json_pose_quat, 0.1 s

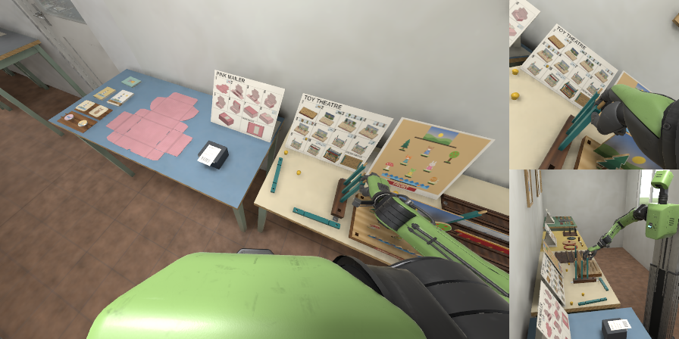R 391 -399 1001, 20 -9 -98, 90 -39 22, 14, tips 20 62 114, 21 84 126, 4 98 125, -9 33 67. Base. Camera 118 1 1602, 51 2 -86, 3 -100 0
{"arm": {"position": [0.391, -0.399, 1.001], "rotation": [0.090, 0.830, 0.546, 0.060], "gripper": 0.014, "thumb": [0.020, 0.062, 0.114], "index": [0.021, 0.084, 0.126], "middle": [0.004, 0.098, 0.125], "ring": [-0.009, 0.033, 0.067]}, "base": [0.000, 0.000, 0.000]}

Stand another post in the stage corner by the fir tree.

{"arm": {"position": [0.391, -0.399, 1.023], "rotation": [0.091, 0.831, 0.546, 0.059], "gripper": 0.000, "thumb": [0.022, 0.072, 0.106], "index": [0.021, 0.073, 0.125], "middle": [0.004, 0.099, 0.125]}}
